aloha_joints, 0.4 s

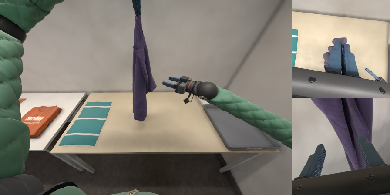R joints 52 55 -55 134 -136 27 31, 663 -50 516, 54 83 -12, -84 54 0, 60. L joints 114 39 -73 106 84 -101 65, 747 129 829, 57 0 -82, 0 -100 0, 4. Torso joints 856. Base. Camera 148 9 823, 75 10 -66, 13 -99 0
[1.982, 0.689, -1.282, 1.854, 1.464, -1.767, 1.133, 0.03, 0.910, 0.954, -0.956, 2.346, -2.368, 0.476, 0.533, 0.54, 0.856, 0.000, 0.000, 0.000]

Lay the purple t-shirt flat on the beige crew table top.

[1.983, 0.688, -1.282, 1.851, 1.465, -1.768, 1.131, 0.02, 0.835, 0.832, -0.834, 2.449, -2.602, 0.755, 0.715, 0.53, 0.855, 0.000, 0.000, 0.000]
